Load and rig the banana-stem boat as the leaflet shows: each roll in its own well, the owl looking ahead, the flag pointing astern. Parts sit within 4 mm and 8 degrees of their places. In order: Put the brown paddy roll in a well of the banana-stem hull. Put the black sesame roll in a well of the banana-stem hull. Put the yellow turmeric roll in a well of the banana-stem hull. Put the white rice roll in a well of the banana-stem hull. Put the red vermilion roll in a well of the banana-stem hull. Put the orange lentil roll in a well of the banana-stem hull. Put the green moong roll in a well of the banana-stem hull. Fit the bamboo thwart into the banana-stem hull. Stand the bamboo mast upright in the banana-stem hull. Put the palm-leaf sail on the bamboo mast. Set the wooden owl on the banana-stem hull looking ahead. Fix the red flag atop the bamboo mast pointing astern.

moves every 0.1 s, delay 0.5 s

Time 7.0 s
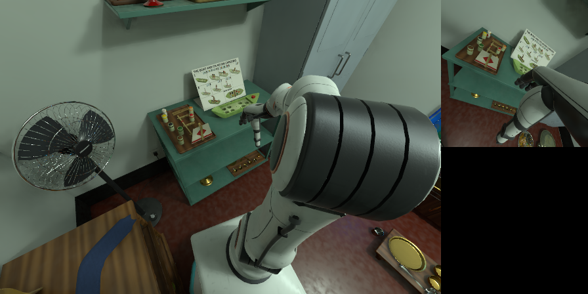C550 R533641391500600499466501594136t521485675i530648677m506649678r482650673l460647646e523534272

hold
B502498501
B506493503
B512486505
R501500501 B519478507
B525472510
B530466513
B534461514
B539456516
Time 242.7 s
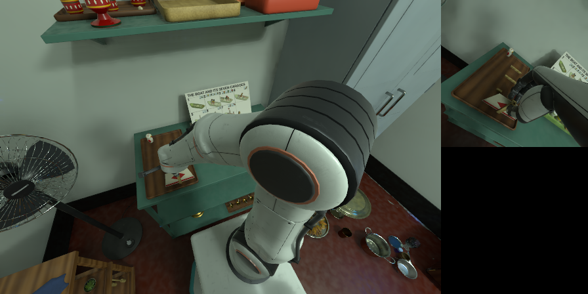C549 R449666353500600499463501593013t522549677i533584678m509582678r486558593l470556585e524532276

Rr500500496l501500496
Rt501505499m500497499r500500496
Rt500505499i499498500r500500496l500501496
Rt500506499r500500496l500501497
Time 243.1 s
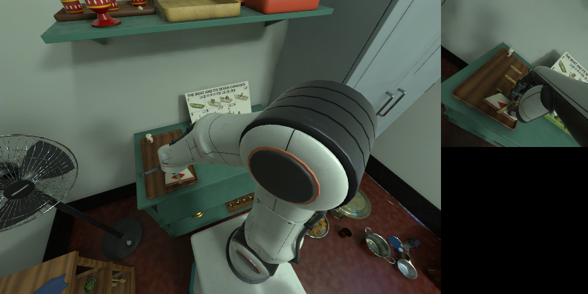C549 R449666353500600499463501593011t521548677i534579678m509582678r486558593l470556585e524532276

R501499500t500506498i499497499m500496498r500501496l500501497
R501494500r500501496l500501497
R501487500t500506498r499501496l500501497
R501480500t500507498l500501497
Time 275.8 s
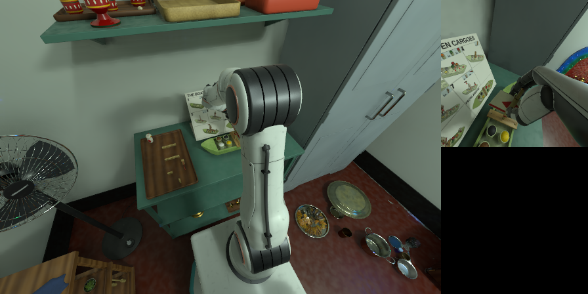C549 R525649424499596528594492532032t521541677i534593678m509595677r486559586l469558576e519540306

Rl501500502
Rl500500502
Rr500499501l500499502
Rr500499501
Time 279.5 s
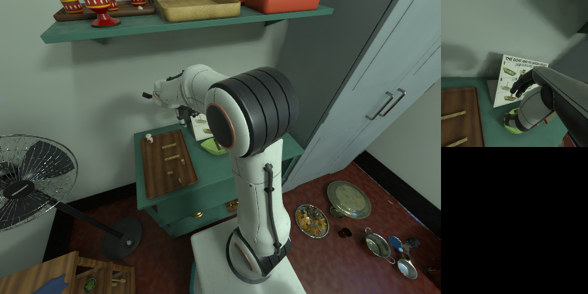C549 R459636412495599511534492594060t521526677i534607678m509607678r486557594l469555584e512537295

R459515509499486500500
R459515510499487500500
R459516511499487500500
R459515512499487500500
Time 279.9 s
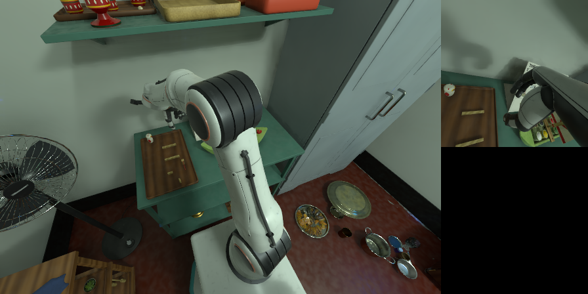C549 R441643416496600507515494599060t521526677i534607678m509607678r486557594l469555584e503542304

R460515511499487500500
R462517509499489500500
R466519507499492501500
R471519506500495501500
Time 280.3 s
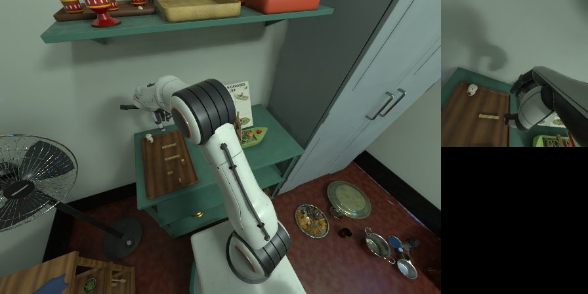C549 R422650419498600503494497600060t521526677i534607678m509607678r486557594l469555584e494550312

R477519506501497501500
R481518505501498502500
R485516504
R488512504500499501500
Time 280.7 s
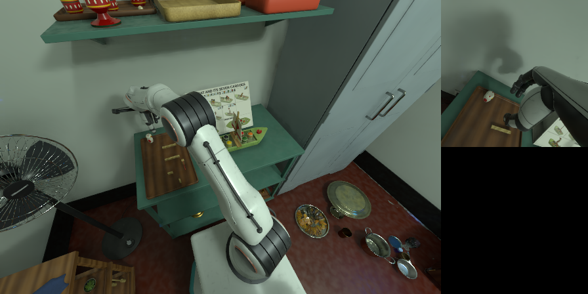C549 R405658423500600500475500597060t521526677i534607678m509607678r486557594l469555584e485562320

R492509503
R496505501
R500501500501500501500
hold
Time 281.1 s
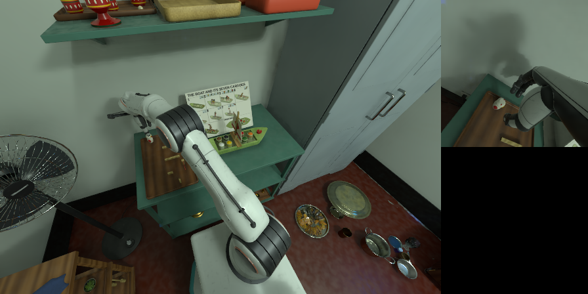C549 R394666425500600499469501595060t521526677i534607678m509607678r486557594l469555584e478573325

hold
hold
hold
hold
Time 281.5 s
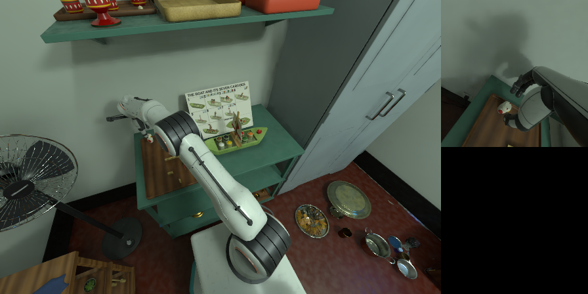C550 R387668423500600498467502595060t521526677i534607678m509607678r486557594l469555584e473576324

R502498500
hold
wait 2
R502501499
R502504499
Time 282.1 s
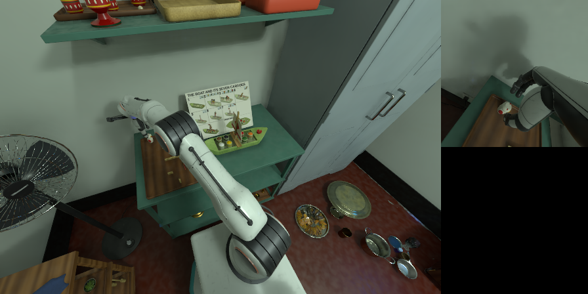C550 R387668423500600499467501595060t521526677i534607678m509607678r486557594l469555584e473576324

R501508500
R501509500
R501510500
R501510500
R501511500
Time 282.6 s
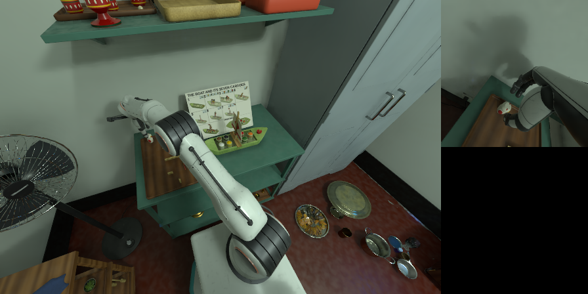C549 R390672427500600499468501595060t521526677i534607678m509607678r486557594l469555584e475579327

R502509499
R502507499
R502505500
R502505500
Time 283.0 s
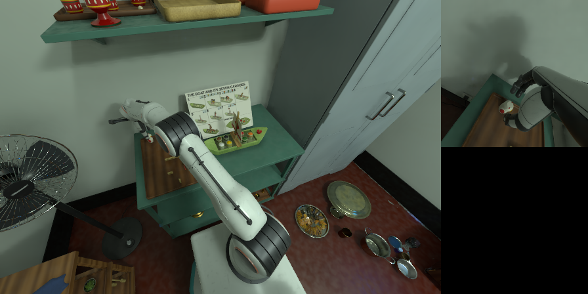C550 R387673424500600499467501595060t521526677i534607678m509607678r486557594l469555584e473578325

R502504499
hold
hold
hold
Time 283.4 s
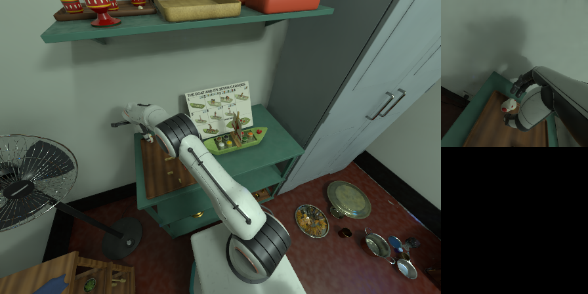C550 R387677424500600499467501595060t521526677i534607678m509607678r486557594l469555584e472579326

Rt500506500i500495500m500494500
hold
Rt500506500i500495500m500494500
Rt500504500i500495500m500494500
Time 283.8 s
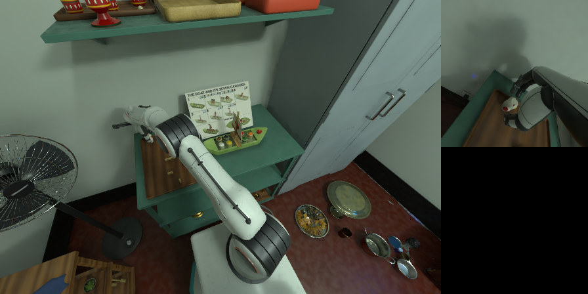C550 R388679424500600499467501595060t521526677i534607678m509607678r486557594l469555584e472580326

Rt500504500i500495500m500494500
Ri500495500m500494500
Rt500504500i500495500m500494500
Rt500504500i500495500m500494500
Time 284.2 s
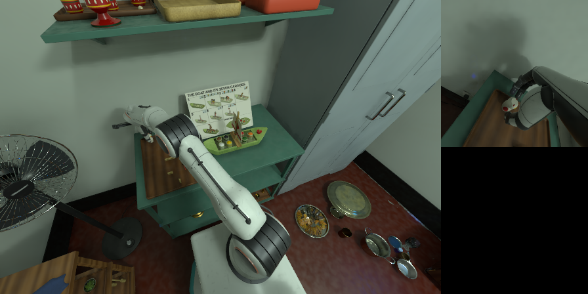C550 R387679424500600499467501595050t521531677i534602678m509601678r486557594l469555584e472580326

Rt500504500i500495500m500494500
Rt500504500i500495500m500494500
Rt500505500i500495500m500494500
Rt499500500i500495500m500499499
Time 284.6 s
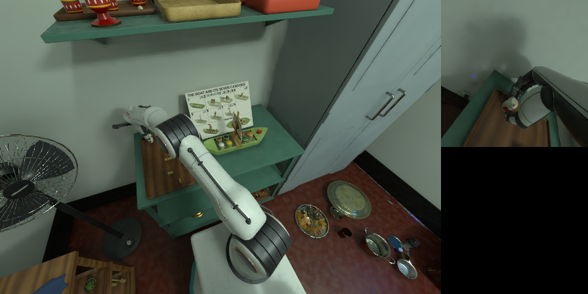C550 R387679424500600499467501595039t521535677i534596678m509594678r486557594l469555584e472580326

Rt500499500i500495500
Rt500504499i500499500m500496499
Rt501510498m500495499r500500497l501500498
Ri499499499r500500496l501501496
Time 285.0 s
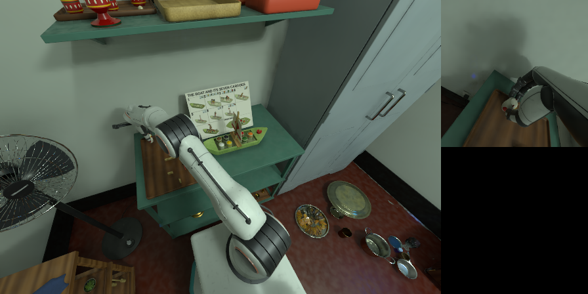C550 R387679424500600499467501595028t522539677i534590678m509587679r486557594l469555584e472580326

Ri499497499m499495498r500500496
Rr500500496l501501496
Rr500500496l501501497
Rr500501496l500501497
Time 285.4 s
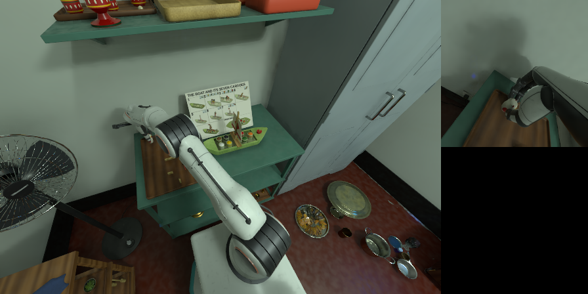C549 R390682427500600499468501595027t521539677i534587678m509586678r486557594l469555584e474583328

Rr500501496l500501497
hold
Rr500501497l500501497
hold
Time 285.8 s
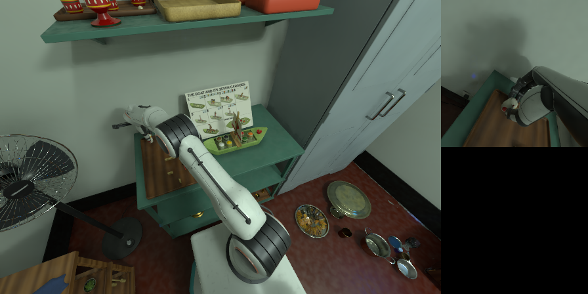C549 R390682427500600499468501595025t522540677i534588678m509585678r486557587l470557578e474583328

Rm500495498r500502498
hold
hold
R501491499
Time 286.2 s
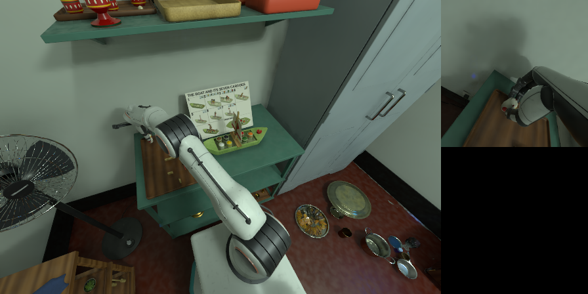C549 R390682427500600499468501595025t522540677i534588678m509585678r486558584l470558575e474583328

R500481499
R501471498t500509498r499501499
R504466497
R513464494l500501499
R523466490i499496499m500494498r500501499
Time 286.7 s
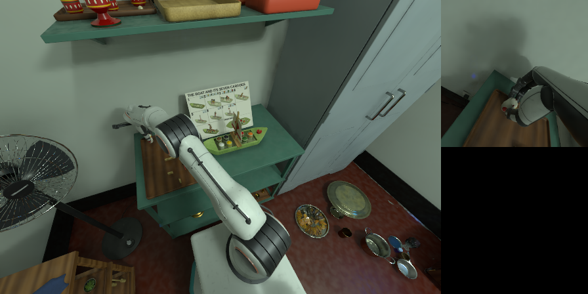C550 R388679424500600499467501595025t522540677i534588678m509585678r486560582l469559574e472580326

R531472487t500510498r500501498
R536477484
R541480482
R543480480
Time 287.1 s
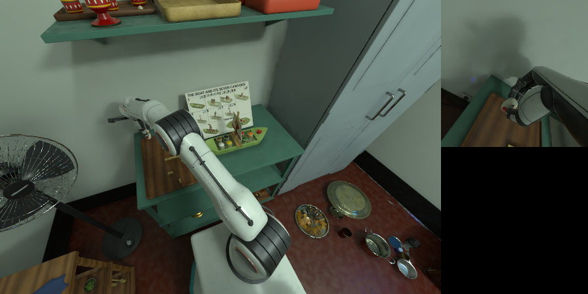C550 R388667423499600500467500595025t522540677i534588678m509585678r485560581l469559574e474575324

R544480480
R544480480
R547481480
R548481479
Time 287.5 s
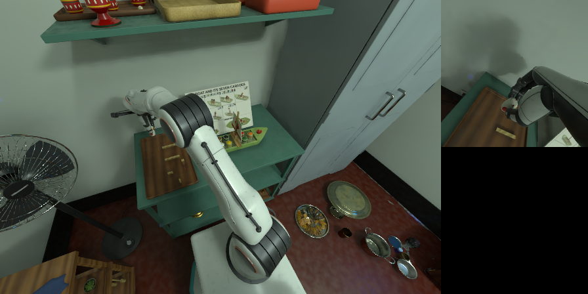C549 R406658419499600500468499595025t522541677i533588678m509585678r486561580l469560572e488558318

R547481479
R547482478
R545483479
R545484482
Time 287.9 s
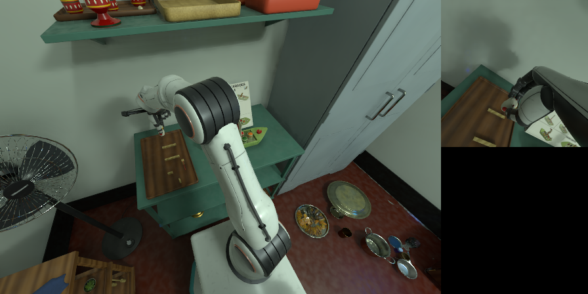C549 R422650412498600500468499595025t522541677i533588678m509585678r486561580l469560572e497548310

R547486485
R550487488
R552489492499499499500
R552491494499498499500
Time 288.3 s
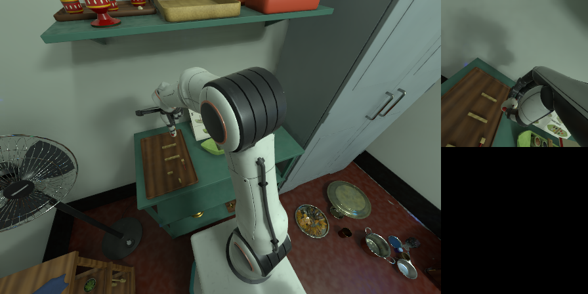C549 R442643403498600500468499595025t521541677i533588678m509585678r486561580l469560572e511538297

R552494495499498499500
R552494495499498499500
R552495497499498499500
R551497499
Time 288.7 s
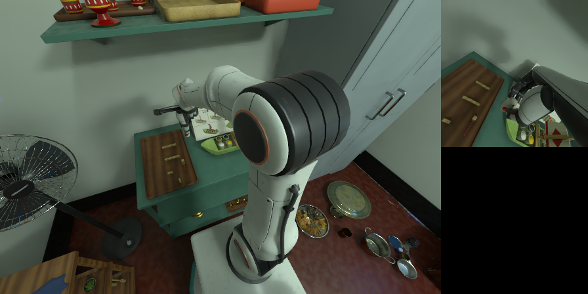C549 R463637397499600500468499595025t521541677i533588678m509585678r486561580l469560572e522533285

R552497500499499499500
R554495500499498499500m500493497
R553494501
R552495500500499499500
